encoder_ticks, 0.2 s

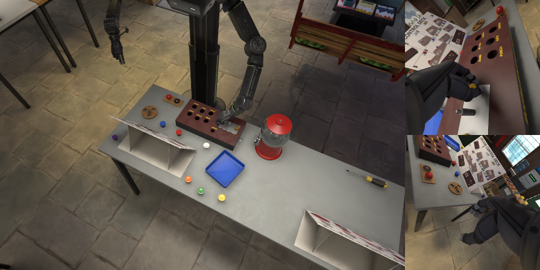R joints -12 63 -12 115 66 -45 -18, 396 -299 1013, 0 0 -100, 76 65 0, 50, tips 13 8 104, 20 71 106, 5 71 105, -8 34 56, -18 33 50. L joints 19 53 -43 54 115 -49 -93, 436 415 875, 1 -2 -100, -58 82 -2, 10, tips 22 -30 103, 20 -50 105, 6 -55 106, -8 -36 48, -19 -35 44. Torso joints 940. Base. Camera 1252 720 2090, -47 -25 -84, -48 88 0
1907,2768,1915,3357,2799,1539,1848,50,13,8,104,20,71,106,5,71,105,-8,34,56,-18,33,50,2270,2647,1564,2667,3359,1491,990,10,22,-30,103,20,-50,105,6,-55,106,-8,-36,48,-19,-35,44,940,0,0,2048

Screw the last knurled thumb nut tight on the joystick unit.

1910,2767,1913,3357,2797,1537,1849,50,13,7,105,20,71,106,5,70,105,-8,34,56,-18,33,50,2276,2644,1566,2656,3360,1486,983,22,14,-20,104,20,-58,105,6,-59,105,-8,-35,52,-18,-33,48,940,0,0,2048
